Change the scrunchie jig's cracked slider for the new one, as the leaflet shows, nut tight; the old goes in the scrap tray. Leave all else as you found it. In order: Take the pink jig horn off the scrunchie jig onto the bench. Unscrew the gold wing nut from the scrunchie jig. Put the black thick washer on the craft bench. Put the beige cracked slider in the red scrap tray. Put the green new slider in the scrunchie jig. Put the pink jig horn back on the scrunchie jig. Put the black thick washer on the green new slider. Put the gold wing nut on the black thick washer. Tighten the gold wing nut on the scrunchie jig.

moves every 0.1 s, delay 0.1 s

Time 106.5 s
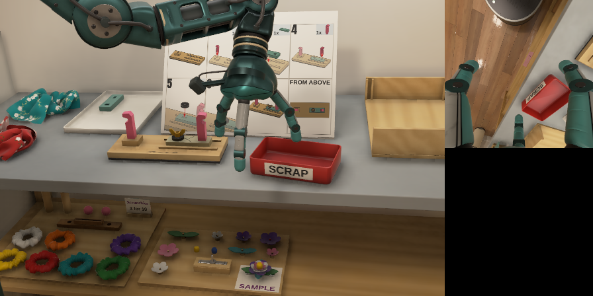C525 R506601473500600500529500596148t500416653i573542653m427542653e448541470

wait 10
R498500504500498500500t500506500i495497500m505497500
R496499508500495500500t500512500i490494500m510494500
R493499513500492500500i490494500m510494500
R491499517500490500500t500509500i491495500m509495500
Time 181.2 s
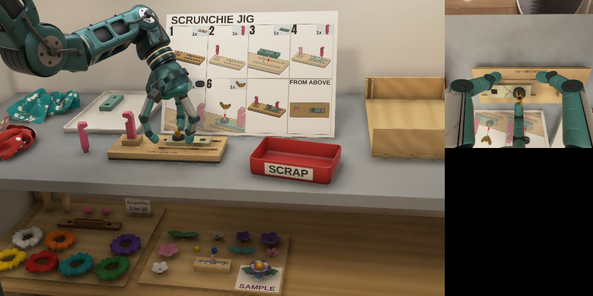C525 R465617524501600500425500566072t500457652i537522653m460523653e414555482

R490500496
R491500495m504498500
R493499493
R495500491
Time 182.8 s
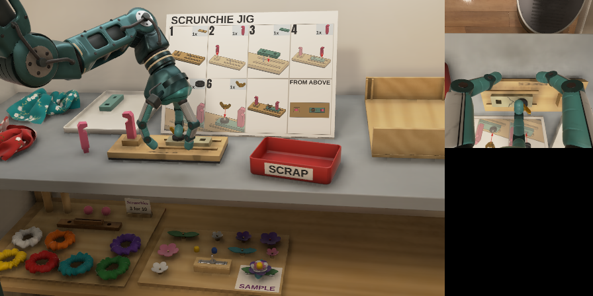C525 R466617516500600500425500566066t500457652i537522653m468519651e412557476

R505501511m494503501
R502501512m493504502
R499501512m492505502
R497500512m492505501
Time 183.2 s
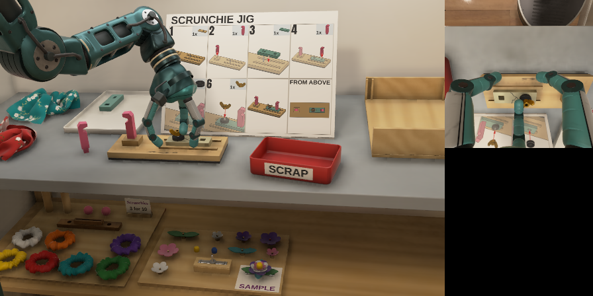C525 R468617519500600500425500566066t500457652i537522653m468519652e414556480

R494500509m493504501
R492499507m495503500
R490499504
R490500502
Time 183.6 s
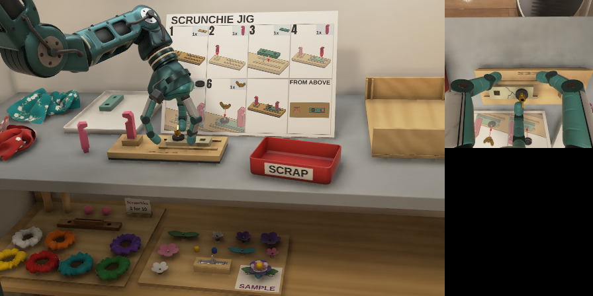C525 R466617523501600500425500566071t500457652i537522653m461523653e414555482

R490500500
R490500498m501499500
R492500495
R494500493m504498500
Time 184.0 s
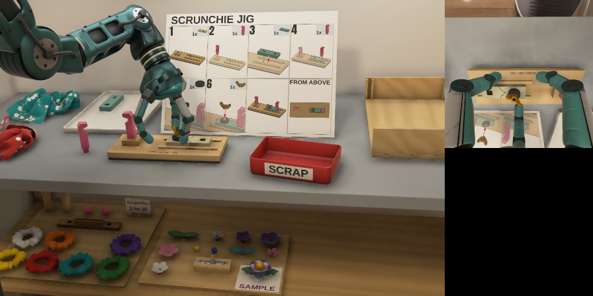C525 R462617524501600500425500566074t500457652i537522653m457525653e412556481

R495500491m505497500
R497500491m506497499
R499500493m506496499
R499500495m507496499
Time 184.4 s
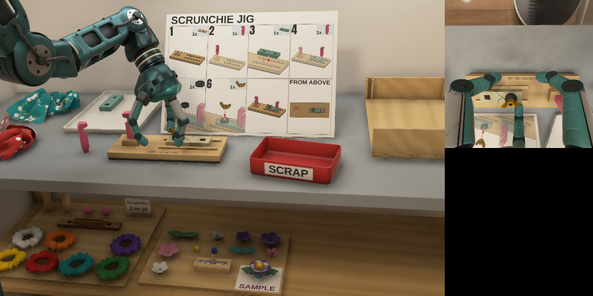C525 R460617520501600500425500566073t500457652i537522653m458524653e410558477

R500500497m507496499
Rm507496499
hold
hold
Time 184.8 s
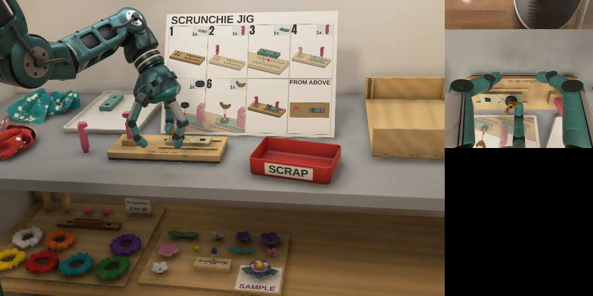C525 R460617519500600500425500566070t500457652i537522653m462522652e409558476

hold
hold
R499499502
R498499504
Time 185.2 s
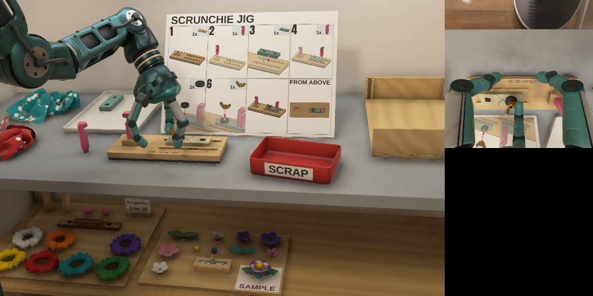C525 R460617519500600500425500566069t500457652i537522653m463521652e409558476

R498500508
R499501511m498501500
R502501512m497502501
R506501513
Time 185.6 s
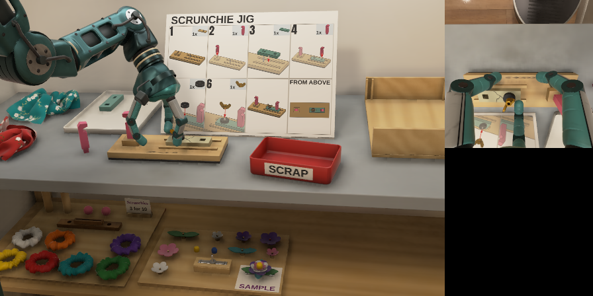C525 R459617522500600500425500566067t500457652i537522653m466520652e410557479

R509501514
R510501513m499501500
R510501510
R509501507
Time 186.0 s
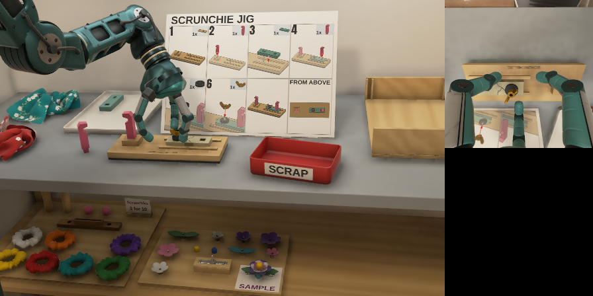C525 R463617528500600500425500566069t500457652i537522653m463521653e414554485

R507501505
R504501504
R502500503
hold
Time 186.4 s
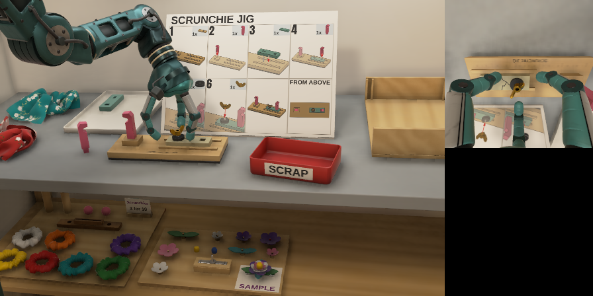C525 R466618531500600500425500566070t500457652i537522653m463522652e416552488

hold
hold
R500500499500501500500t500505500i495497500m504498500
R500500499500502500500
R500500500500503500500t500505500m504497500
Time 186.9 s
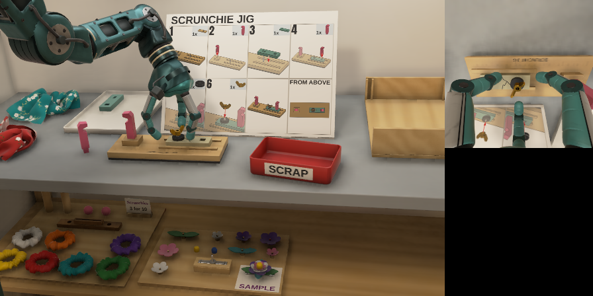C525 R466618531500600500426500567066t500459652i536521653m464521652e416552488

R500499500500504500500t500505500i495497500m504497500
R500499500500505500500t500505500i495497500m504497500
R501499500500506500500t500505500i495497500m504497500
R501499500500506500500t500505500i495497500m504497500
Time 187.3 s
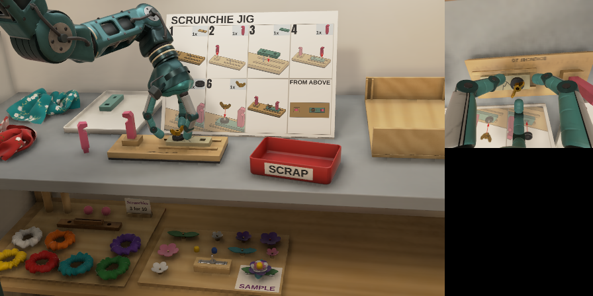C525 R466618531501600500430500572054t500465652i530517653m469518652e417551489

R500499500500505500500t500505500i495497500m504497500
R499500499500503500500t500505500i495497500m504497500
R500500500500502500500t500505500i495497500m504497500
R500500500t500505500i495497499m504497500
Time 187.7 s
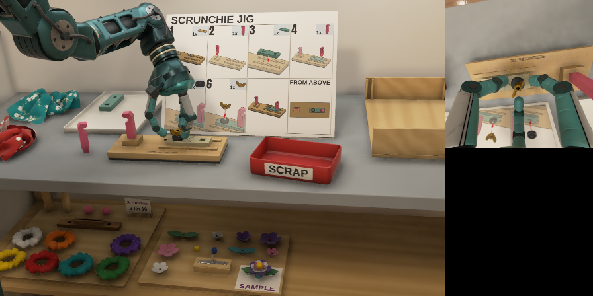C525 R466617531501600500435500576042t500471652i524514653m474515652e418551490

Rt500505500i495497499m504497500
Rt500505500i495497500m504497500
Rt500505500m504497500
Rt500505500i496498500m504497500
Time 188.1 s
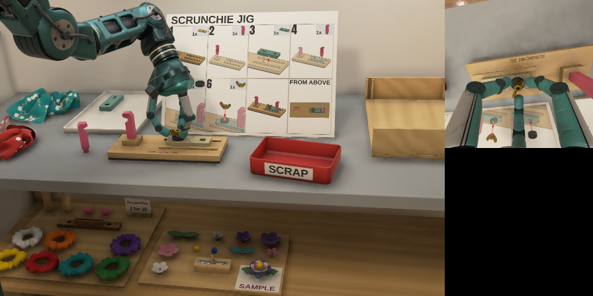C525 R466617531501600500436500576030t500477652i519511653m478512653e418550490

Rt500505500i495497500m504497500
Rt500505500i495497500m504497500
Rt500505500i495497500m505497500
Rt500505500i495497500m505497500
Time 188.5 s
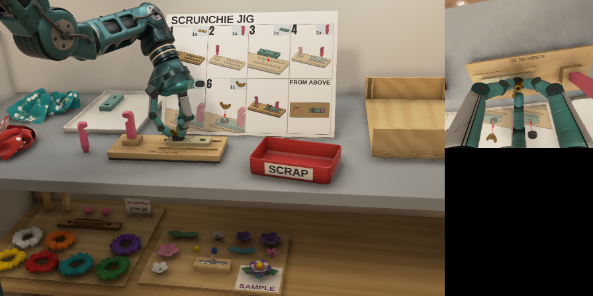C525 R466617531501600500436500576018t500483652i514508653m483510653e418550490

Rt500505500i495497500m505497500
Rt500499500i494497499m505497500
Ri493496499m503498500
Rt500499499i492496498m500500499
